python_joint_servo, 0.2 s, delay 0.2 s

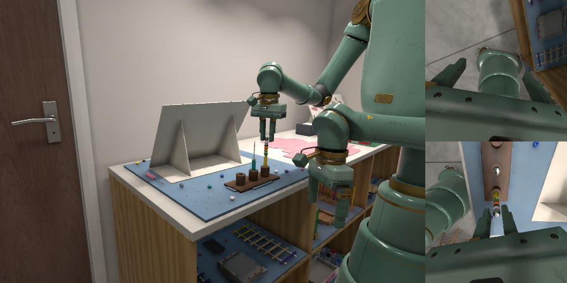R joints 18 20 -26 104 150 142 -73, 386 -208 959, -1 -1 -100, 73 -68 0, 21. L joints 5 0 -27 90 40 -115 65, 334 99 848, 0 0 -100, 0 -100 0, 110. Torso joints 496. Base. Camera 657 617 1142, -9 -97 -23, -100 10 0
right.servo_j([0.314, 0.346, -0.449, 1.815, 2.617, 2.485, -1.267])
right.gripper.move(0.021)
left.servo_j([0.093, 0.007, -0.473, 1.579, 0.696, -1.999, 1.136])
left.gripper.move(0.110)
torso.move(0.496)
base.move(0.000, 0.000, 0.000)

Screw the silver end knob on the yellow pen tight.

right.servo_j([0.313, 0.345, -0.449, 1.812, 2.617, 2.483, -1.267])
right.gripper.move(0.015)
